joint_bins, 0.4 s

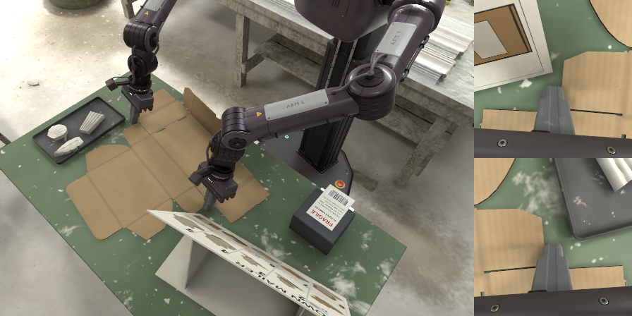R joints 75 31 -98 59 -53 -14 115, 664 -239 835, 35 -3 -94, 1 -100 3, 0. L joints 76 23 -100 60 -55 -18 126, 657 163 835, 35 4 -93, 3 -100 -3, 0. Torso joints 770. Base. Camera 904 566 1690, -39 -45 -80, -78 62 3

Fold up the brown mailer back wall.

134 133 132 140 118 124 133 0 134 133 133 140 117 124 134 0 128 128 128 128
